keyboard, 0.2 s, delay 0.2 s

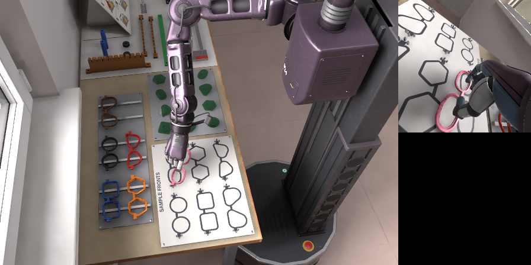R -48 1095 658, 0 100 0, -22 0 -98, 20, tips 13 17 90, 14 62 91, 5 37 62, -8 34 56, -18 33 50. Base. Camera 1119, 0 82 58, 100 -1 0

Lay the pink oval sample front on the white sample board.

> a1 f6 w1 x1
